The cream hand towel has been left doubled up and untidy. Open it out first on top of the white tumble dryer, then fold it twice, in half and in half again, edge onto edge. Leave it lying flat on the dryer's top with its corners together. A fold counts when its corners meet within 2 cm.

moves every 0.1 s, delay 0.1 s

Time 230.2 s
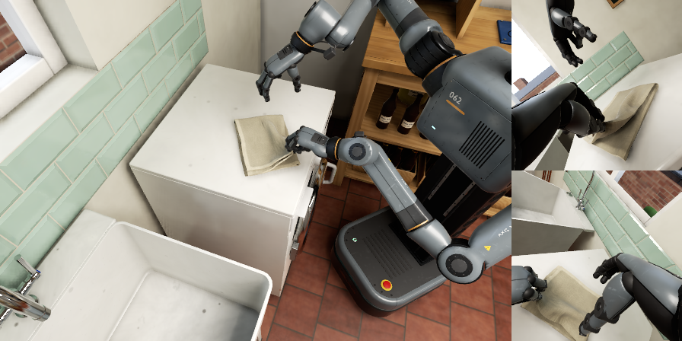C553 R515651432500600500403500476078t513491623i527586625m506586625r487542561e597613508 L526686410451583528572556459000t517463625i524448625m506448626r487458557e621689320

L495491501502500503500
hold
hold
hold
L502500498501500502500
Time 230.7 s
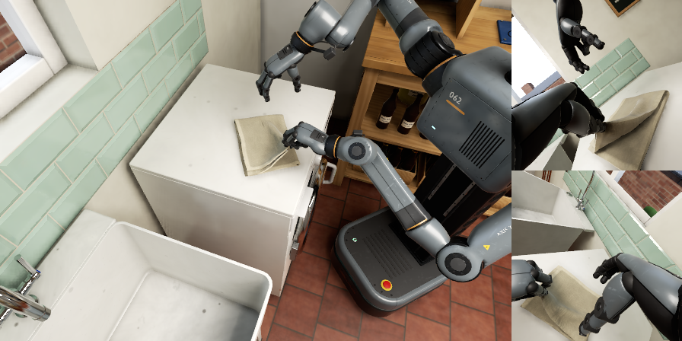C553 R515651432500600500403500476078t513491623i527586625m506586625r487542561e597613508 L524682410447579530569561461000t517463625i524448625m506448626r486457556e620689321

L505501497502500504500
L506505496502500504500
L507509497502500504500
L507511498502500503500e515509500
L507512498502500503500e514508500
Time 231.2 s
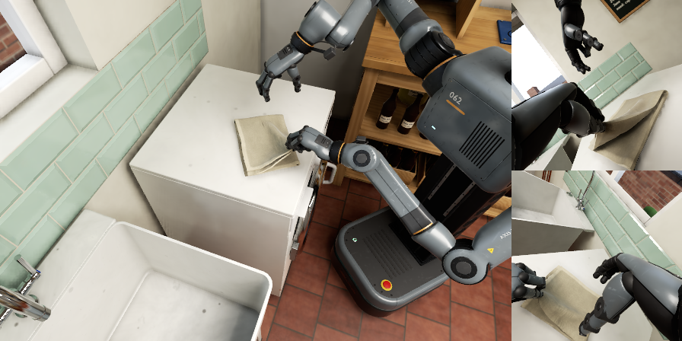C553 R515651432500600500403500476078t513491623i527586625m506586625r487542561e597613508 L527684409442575533565567463000t517463625i524448625m506448626r486457556e626693321

L506511498e514508502
L506510498501500502500e514508503
L506510498501500502500
L505511498501500502500
L503506499
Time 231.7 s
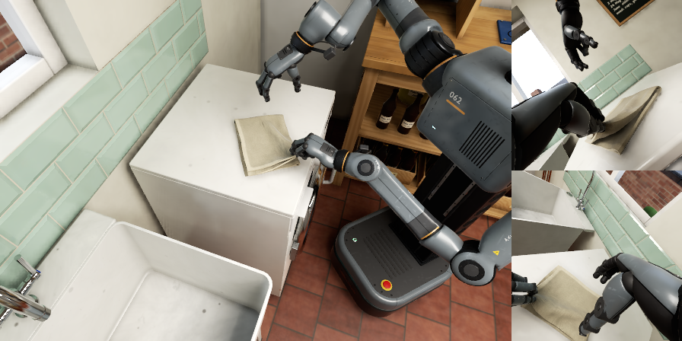C553 R515651432500600500403500476078t513491623i527586625m506586625r487542561e597613508 L530690408439571535562570465000t517463625i524448625m506448626r486457556e634697322

hold
hold
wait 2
L502504499501500501500
L504508499
L505509499501500502500
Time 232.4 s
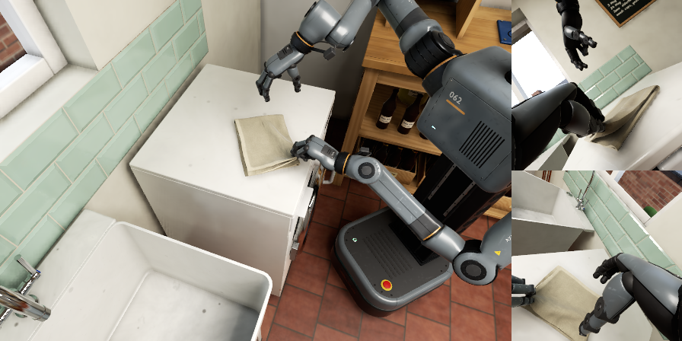C553 R515651432500600500403500476078t513491623i527586625m506586625r487542561e597613508 L530692408438570535561571465000t517463625i524448625m506448626r486457556e637699323

L505508499501500502500
L505508500501500502500
L504507500501500502500
L502505499
L501503500
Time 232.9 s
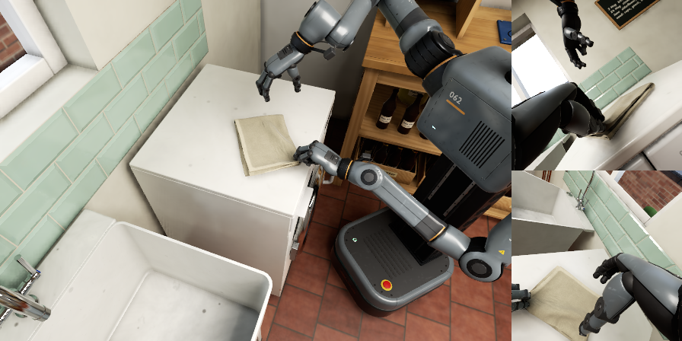C553 R515651432500600500403500476078t513491623i527586625m506586625r487542561e597613508 L533696407436567537559574467000t517463625i524448625m506448626r486457556e644703326

L501502500
hold
hold
hold
R499501497500498500500t504508501i500497499m500494500r500499505
R498504494501494499500t504514501i499491499m500489500
